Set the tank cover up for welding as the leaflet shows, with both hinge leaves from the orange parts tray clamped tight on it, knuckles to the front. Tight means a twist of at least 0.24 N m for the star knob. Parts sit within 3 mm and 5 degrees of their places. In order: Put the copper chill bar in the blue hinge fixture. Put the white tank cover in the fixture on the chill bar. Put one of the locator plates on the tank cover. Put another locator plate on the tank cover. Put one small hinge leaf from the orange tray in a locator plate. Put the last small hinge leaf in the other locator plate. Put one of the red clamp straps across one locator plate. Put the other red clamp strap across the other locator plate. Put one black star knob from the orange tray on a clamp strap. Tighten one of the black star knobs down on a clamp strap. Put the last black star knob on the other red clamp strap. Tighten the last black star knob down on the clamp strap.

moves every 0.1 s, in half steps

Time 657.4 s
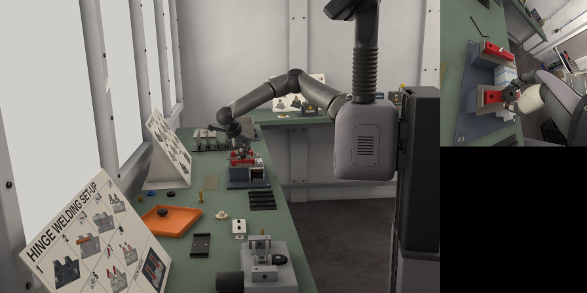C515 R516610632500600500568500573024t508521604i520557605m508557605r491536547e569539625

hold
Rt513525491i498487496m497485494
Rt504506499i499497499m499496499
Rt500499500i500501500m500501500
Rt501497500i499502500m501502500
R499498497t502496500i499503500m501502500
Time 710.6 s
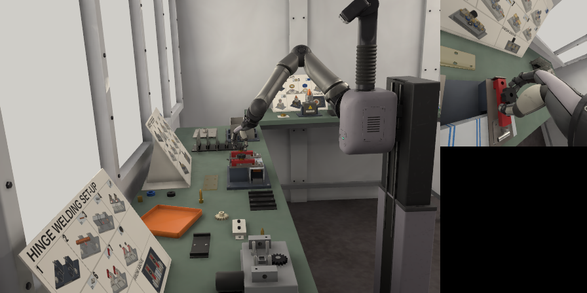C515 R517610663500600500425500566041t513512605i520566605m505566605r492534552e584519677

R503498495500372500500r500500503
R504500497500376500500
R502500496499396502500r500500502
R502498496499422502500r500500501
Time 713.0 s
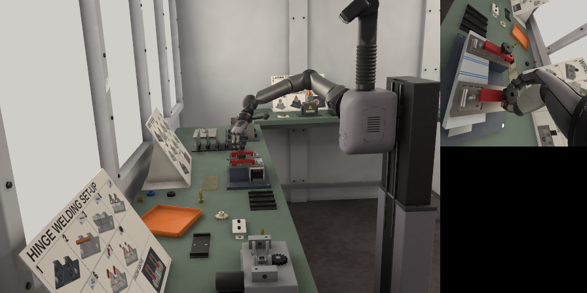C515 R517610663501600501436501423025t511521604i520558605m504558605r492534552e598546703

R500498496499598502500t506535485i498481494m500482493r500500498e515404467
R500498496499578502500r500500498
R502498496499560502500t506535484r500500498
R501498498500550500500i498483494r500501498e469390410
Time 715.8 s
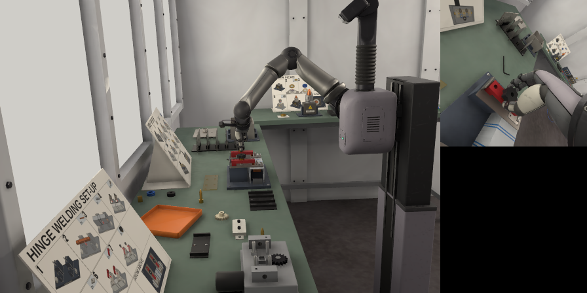C515 R517610663500600500506500600024t509521604i520557605m503558605r492536547e571520662

R504498497500530500500
R504498497500528500500
R504498497500524500500
R504498497500522500500
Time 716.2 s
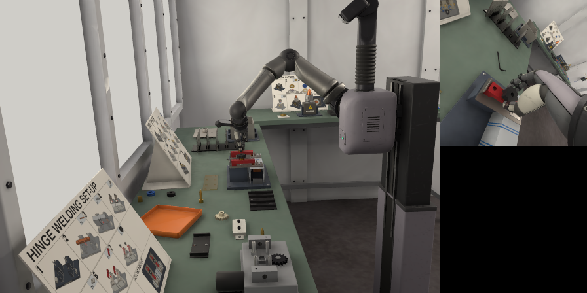C515 R517610663500600500521500598024t508521604i520557605m503558605r492536547e569522661

R504498497500522500500t514535484m501482492
R504498497500522500500
R504498497500520500500
R504498497500518500500
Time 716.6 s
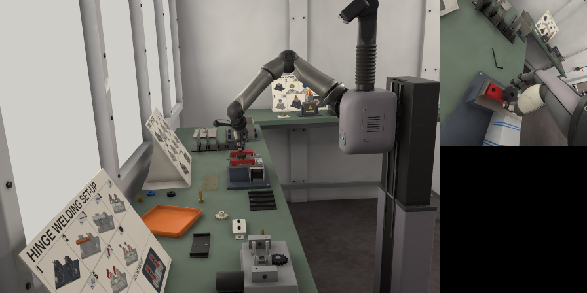C515 R517610663500600500532500595024t508521604i521557605m505558605r492536547e568523660

hold
R504498497500508500500t516536483
hold
hold
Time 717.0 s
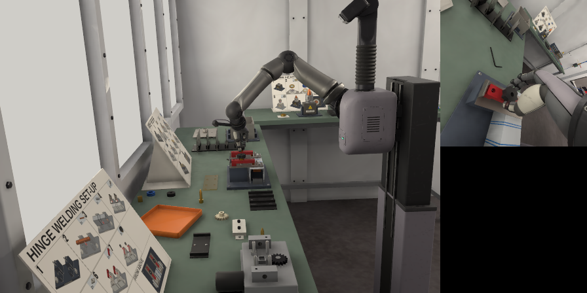C515 R517610663500600500536500593024t508521604i521557605m505558605r492536547e567523660

Rt513528490i497486495m499486494
Rt505510498i499495499m500495498
Rt500499500i500501500m500501500
Rt500498500i500502500m500502500
Rt501497500i500503500m500503500
Rt501496500i500504500m500504500
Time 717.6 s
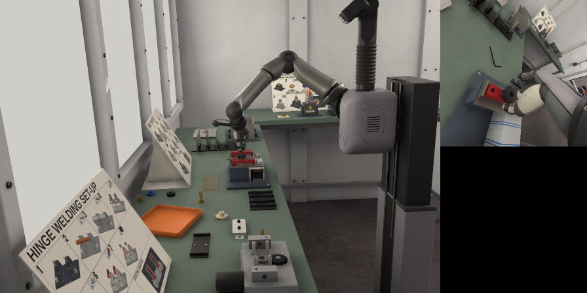C515 R517610663500600500536500593030t508518604i521560605m505561605r492536547e567523660

Rt503492500i499509500m500506500r500499504
Rt503495500i499507500m500504500r500497505
Rt503497500i499503500r500498506
Rr500499505
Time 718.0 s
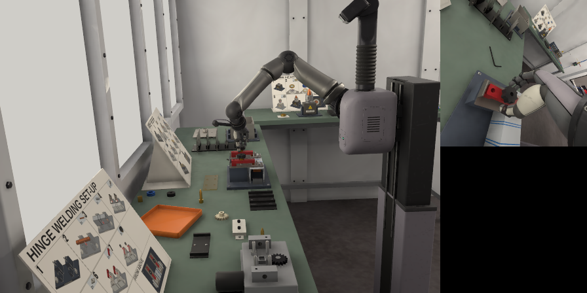C515 R517610663500600500537500593042t511512604i520567605m506566605r492534551e567523660

R501494498
R501484498t501500500r500500502
R501466498e512488507
R503438499502500505500r500500501e527474510
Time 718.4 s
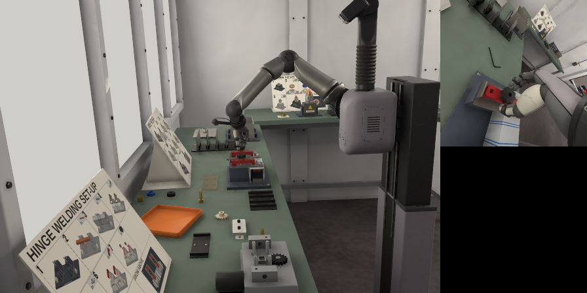C515 R517608663500600500537500593042t512512604i520566605m506566605r492534555e568522660

R504414497502500513500e543458509
R506402497506500523500e556446505
R507402495509500534500e566444504
R509410496510500540500
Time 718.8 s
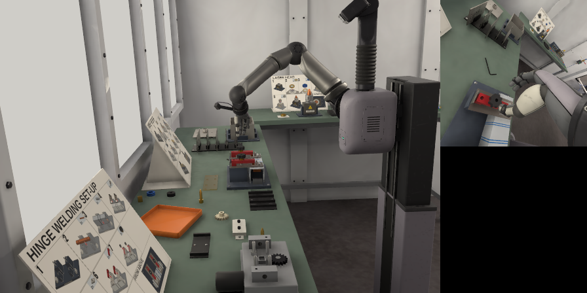C515 R517593663488599502536502593042t512512604i520566605m506566605r492534555e577514662

R508418498511500542500
R505434498509500534500
R504452497506500526500
R502472496503500515500
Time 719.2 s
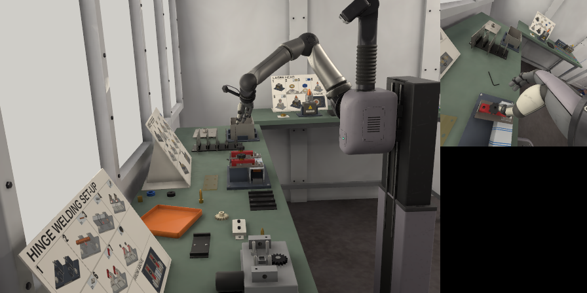C515 R517580663466594508536505593042t512512604i520566605m506566605r492534555e587507661

hold
hold
hold
hold
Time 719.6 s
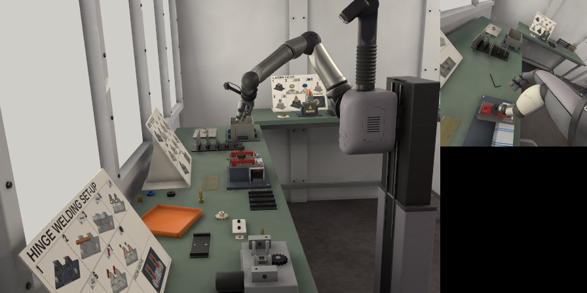C515 R517579663463593508535506593042t512512604i520566605m506566605r492534555e589506661

hold
hold
hold
hold
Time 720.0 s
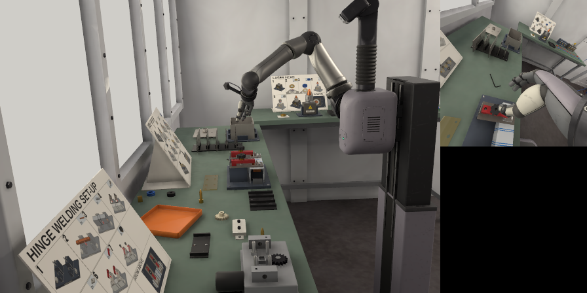C515 R517579663463593508535506593042t512512604i520566605m506566605r492534555e589506661

hold
hold
hold
hold
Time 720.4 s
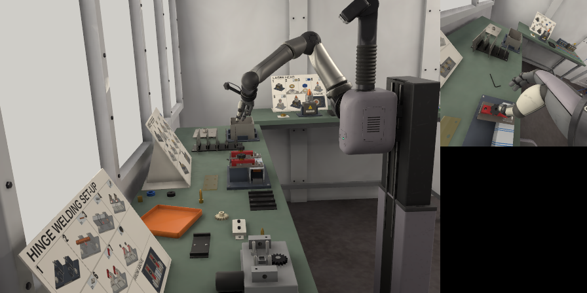C515 R517579663463593508535506593042t512512604i520566605m506566605r492534555e589506661

done
